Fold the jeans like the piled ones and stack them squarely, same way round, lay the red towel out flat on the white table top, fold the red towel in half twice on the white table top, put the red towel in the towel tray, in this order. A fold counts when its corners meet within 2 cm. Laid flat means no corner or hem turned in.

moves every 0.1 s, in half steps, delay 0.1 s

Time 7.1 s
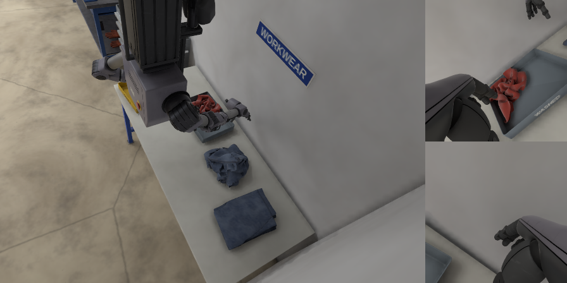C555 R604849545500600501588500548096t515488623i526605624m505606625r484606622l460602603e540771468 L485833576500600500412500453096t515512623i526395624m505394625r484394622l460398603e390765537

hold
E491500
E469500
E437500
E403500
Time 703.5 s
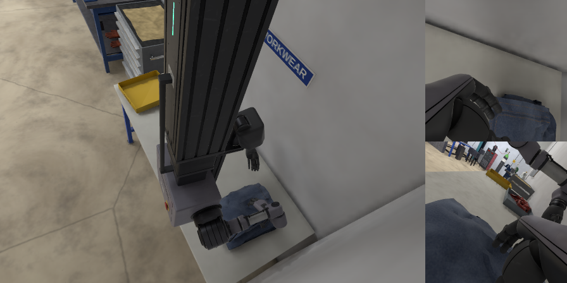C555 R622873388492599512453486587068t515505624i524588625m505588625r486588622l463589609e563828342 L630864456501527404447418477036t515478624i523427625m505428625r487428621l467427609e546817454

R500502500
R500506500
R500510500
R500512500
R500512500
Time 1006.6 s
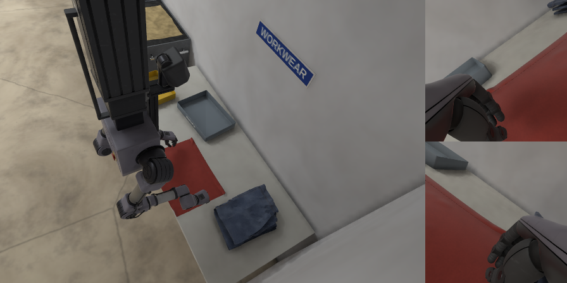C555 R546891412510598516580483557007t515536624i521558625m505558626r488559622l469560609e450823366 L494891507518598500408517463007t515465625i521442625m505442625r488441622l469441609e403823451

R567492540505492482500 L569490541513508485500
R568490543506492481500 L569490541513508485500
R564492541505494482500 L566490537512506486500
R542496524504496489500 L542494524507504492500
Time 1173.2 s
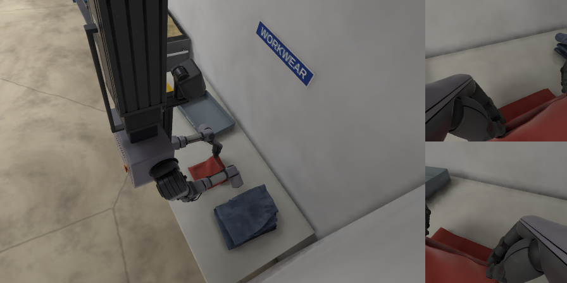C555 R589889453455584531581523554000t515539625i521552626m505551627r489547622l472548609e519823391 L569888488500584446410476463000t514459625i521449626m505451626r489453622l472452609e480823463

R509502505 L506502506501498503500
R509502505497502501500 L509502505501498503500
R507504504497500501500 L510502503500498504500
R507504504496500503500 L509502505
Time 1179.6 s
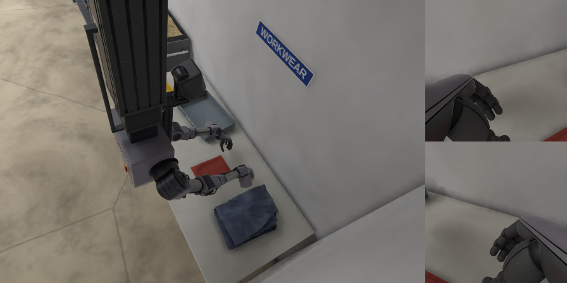C555 R614889460474588539584501554032t515523624i523570625m505570625r487570621l467571609e541812396 L588889505518589457409499459032t515477624i523430625m505430625r487430621l467430609e495813478

R505486491 L496486507
R501496498502498501500
hold
hold
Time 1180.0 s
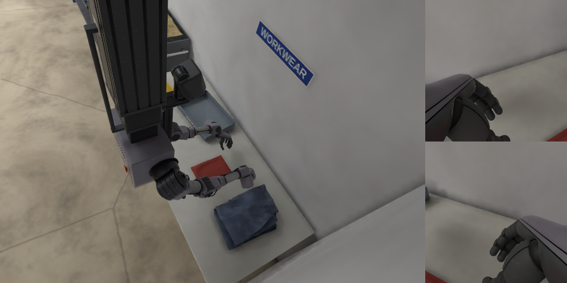C555 R615887458473588539583500555032t515523624i523570625m505570625r487570621l467571609e540813394 L587887507518589457408499461032t515477624i523430625m505430625r487430621l467430609e493814478

L500498500
hold
L500500500
hold
hold
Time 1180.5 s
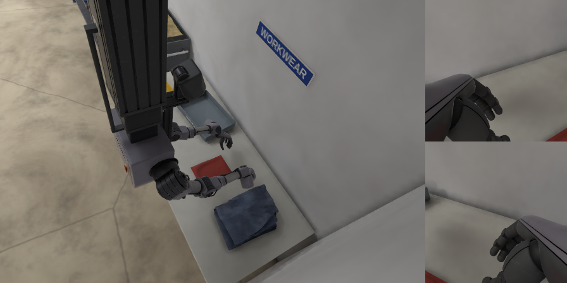C555 R615887458473588540583500555032t515523624i523570625m505570625r487570621l467571609e540813394 L587887507518589457408499461032t515477624i523430625m505430625r487430621l467430609e493814478

hold
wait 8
R490484492502496497500 L482496499511504501500t500502500i500498500m500498500r500498500l499497500
R480470487504492493500 L463494500520506504500t500505500i501494501m500494500r499494500l499494500
R471466482504490493500 L449496497525506509500t500509500i501491501m500491500r499491500l498491500
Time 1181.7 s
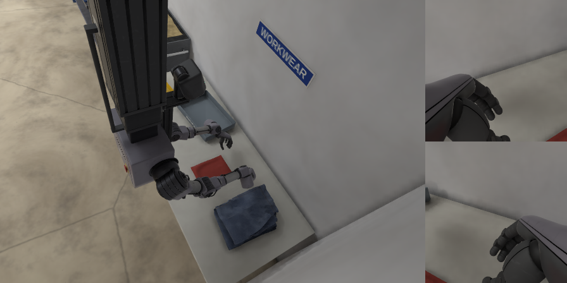C555 R615886458474588540583499556032t515523624i523570625m505570625r487570621l467571609e538815393 L586886507517590460408500462032t515477624i523430625m505429625r487429621l467429609e491815477

R472466484505490496500 L451494498525506509500t500511500i501490500m500490500r499490500
R478464486505490496500 L456490501525506509500t500511500i501490500m500490500r499490500l498491500
R476464485506490494500 L455490503526506510500t500511500i501489500m500489500r499489500l498489500
R475466484506490494500 L454492500525506509500t500511500i501489500m500489500r499489500l498489499
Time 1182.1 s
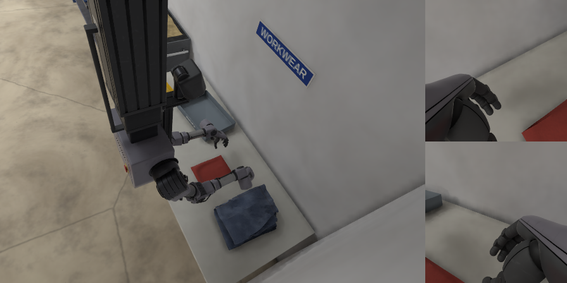C555 R609878455475588540579494562032t515523624i523570625m505570625r487570621l467571609e530821388 L576885508510597476406501466056t515489624i524418626m505418625r486418621l465419609e482822468

R475466484506490494500 L454494500525508509500t500511500i501489500m500489500r499489500l498491498
R476464485505490496500 L454494500525508509500t500511500i501490500m500489500r499490500l498492497
R478468486505492496500 L459494500523506508500t500511499i501493500m500489499r499491500l498493497
R486480492504494497500 L472496501515504506500i500495500m500493500r499493500l499494497
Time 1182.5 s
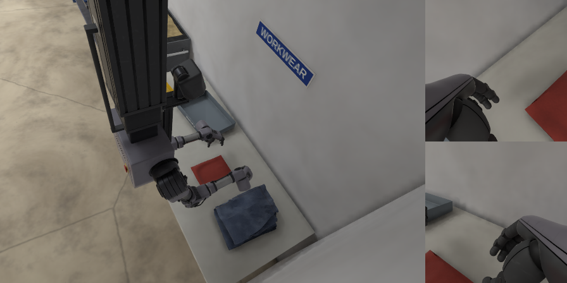C555 R604871451476588542574488566032t515523624i523570625m505570625r487570621l467571609e523824383 L566883509504600494404502471084t515503624i525403626m505403626r485403622l462406607e475825461

R495494497 Li500496500
L501500503502500501500m500499500
L503500499
R498500499
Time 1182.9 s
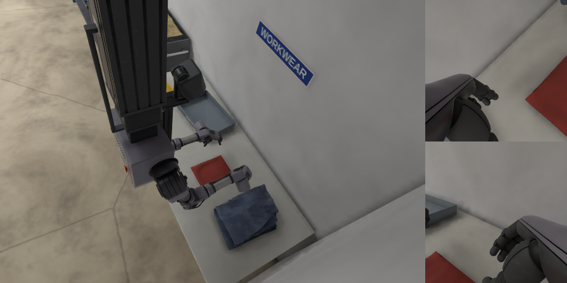C555 R602868450477587543572486568032t515523624i523570625m505570625r487570621l467571609e522825382 L562883509501600501404501472096t515510623i526398626m505396625r484397622l461402605e473826458

hold
B500499500
B498493500
L500500500 B493481500
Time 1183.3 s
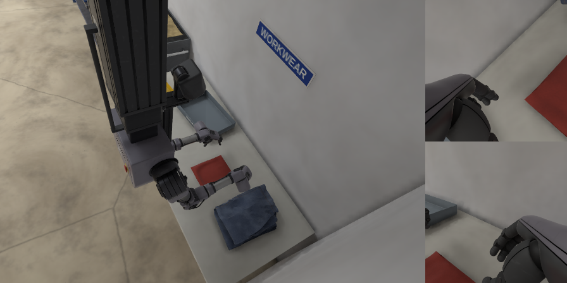C555 R602868450476587543572486568032t515523624i523570625m505570625r487570621l467571609e522825381 L562883509501600501404501472096t515510623i526398626m505396625r484396622l461402605e473826458

B488466500
B485454500
B482445500
B481442499
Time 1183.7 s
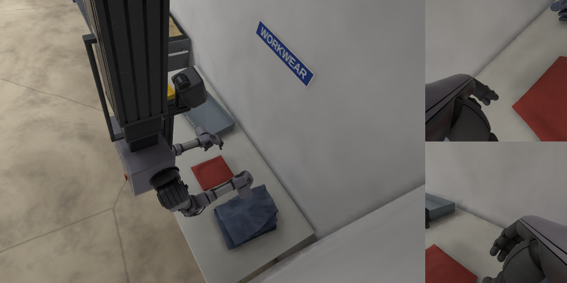C555 R604868438476587543572486568032t515523624i523570625m505570625r487570621l467571609e524825369 L564883497501600501404501472096t515510623i526398626m505396625r484396622l461402605e475826445

B481443499
B482446500
B485455500
B489466500
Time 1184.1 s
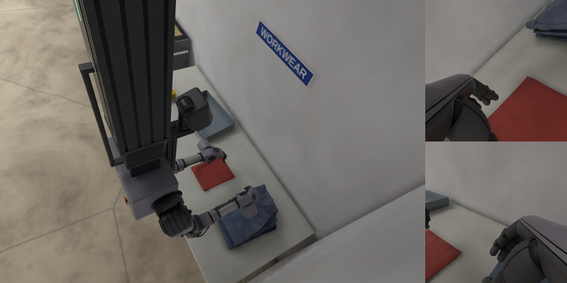C555 R608868412476587543572486568032t515523624i523570625m505570625r487570621l467571609e528825344 L569883471501600501404501472096t515510623i526398626m505396625r484396622l461401605e480826420

B493479500
hold
hold
hold
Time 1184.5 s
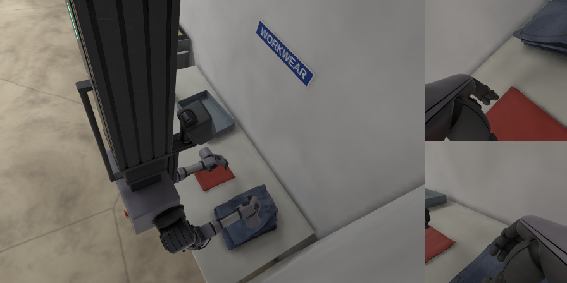C555 R610868401476587543572486568032t515523624i523570625m505570625r487570621l467571609e530825333 L571883460501600501404501472096t515510623i526398626m505396625r484396622l461401605e481826409

hold
hold
hold
hold
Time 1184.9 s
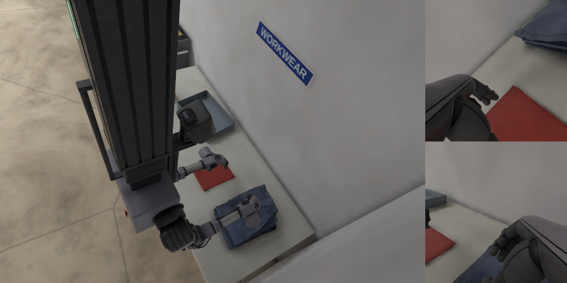C555 R610868403476587543572486568032t515523624i523570625m505570625r487570621l467571609e530825334 L571883461501600501404501472096t515510623i526398626m505396625r484396622l461401605e481826410

R486470492 L500518500
R473442483 L500534500
R456448471501496498500 L500538500
R448468462500492496500 L500532500501500498500
